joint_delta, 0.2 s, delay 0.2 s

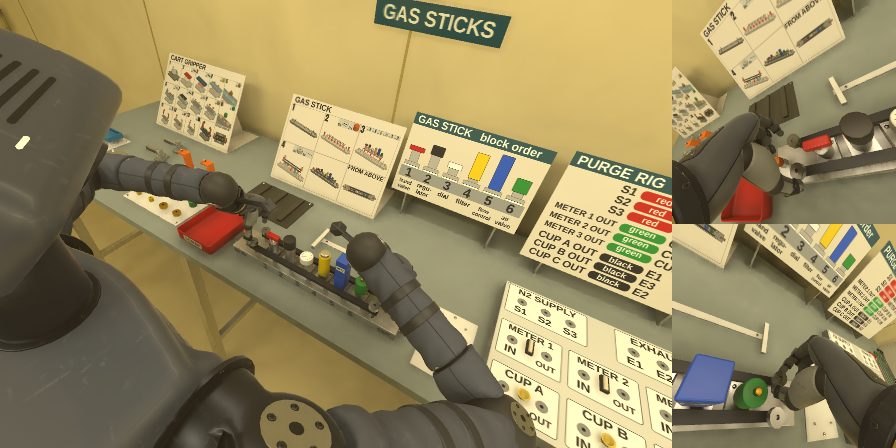R joints 54 40 -61 120 29 -104 79, 515 -175 918, 1 -3 -100, 94 -34 1, 9, tips 16 29 124, 16 62 125, 7 45 63, -10 43 56, -22 42 51. L joints 70 51 -79 127 40 -93 87, 487 188 926, 0 0 -100, -97 -26 0, 51, tips 15 -2 124, 15 -92 126, 6 -43 74, -10 -40 66, -22 -39 59. Torso joints 678. Base. Camera 32 -277 1520, 67 34 -66, 52 -85 8

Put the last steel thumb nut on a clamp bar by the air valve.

R492502496498492509502491t501513496i502488496m500500500r500500500l501499501 L500502501502501500500499t500500500i500500500m500500500r500500500l500500500 B500500500
